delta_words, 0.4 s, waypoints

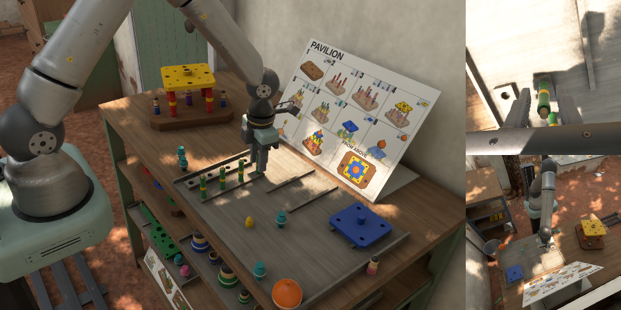R 68 622 823, 0 100 0, 41 0 -91, 33. Base. Camera 1533, 0 59 81, 100 0 0

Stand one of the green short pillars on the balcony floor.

R right 0 cw 1 close 5 B500500500
